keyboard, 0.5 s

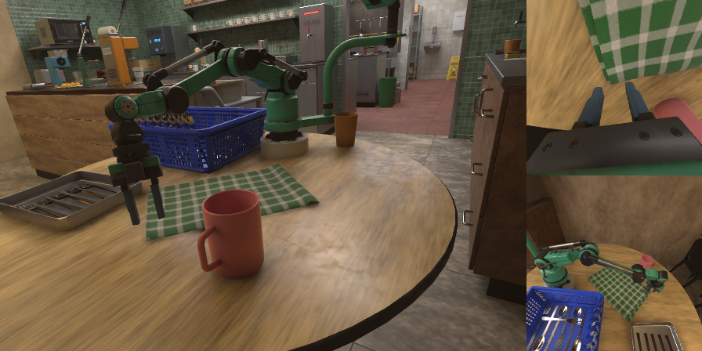R -216 235 463, 14 95 -27, 95 -5 30, 30. Camera 278, -3 36 93, 100 8 0

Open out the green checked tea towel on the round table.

> d4 f24 s1 i2 x10
